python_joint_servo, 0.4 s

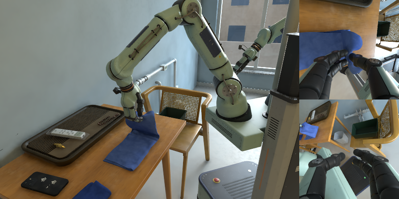R joints -86 -10 -66 146 12 32 42, 339 -31 960, 9 66 -75, 67 -60 -44, 21, tips 0 -23 176, 15 21 178, -15 21 178. L joints 66 8 -33 101 -3 87 2, 99 663 904, 29 -29 -91, 65 -64 41, 0, tips 0 10 178, 15 -13 178, -15 -12 178. Torso joints 399. Camera -782 872 1384, 87 -26 -41, -30 -95 -4
right.servo_j([-1.493, -0.176, -1.157, 2.543, 0.210, 0.555, 0.737])
right.gripper.move(0.021)
right.move_thumb(0.000, -0.023, 0.176)
right.move_index(0.015, 0.021, 0.178)
right.move_middle(-0.015, 0.021, 0.178)
left.servo_j([1.155, 0.144, -0.570, 1.762, -0.056, 1.521, 0.027])
left.gripper.move(0.000)
left.move_thumb(0.000, 0.010, 0.178)
left.move_index(0.015, -0.013, 0.178)
left.move_middle(-0.015, -0.012, 0.178)
torso.move(0.399)

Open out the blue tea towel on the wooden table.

right.servo_j([-1.493, -0.175, -1.157, 2.543, 0.209, 0.557, 0.737])
right.move_thumb(0.000, -0.023, 0.177)
left.servo_j([1.424, 0.461, -0.560, 1.424, -0.039, 1.901, -0.360])
left.move_thumb(0.000, -0.003, 0.172)
left.move_index(0.015, -0.004, 0.175)
left.move_middle(-0.015, -0.004, 0.175)
